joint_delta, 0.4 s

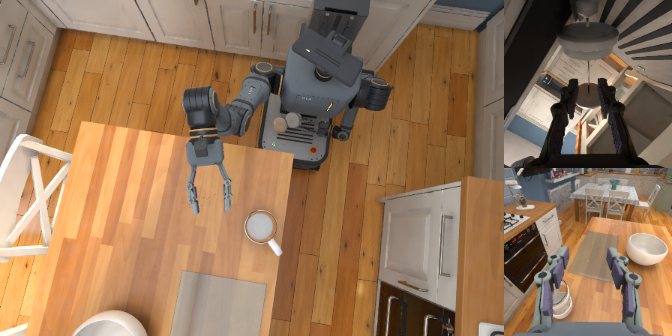R joints 120 12 51 23 -99 -9, 594 -269 1337, 93 24 -26, 25 -97 0, 58. L joints -43 4 83 79 -85 77, 38 20 355, -14 -96 -23, 79 3 -61, 30. Torso joints 390. Camera 625 -173 2062, -17 -3 -98, -16 99 0

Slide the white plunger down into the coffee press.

R500500501500500500500 L508447473449514479496
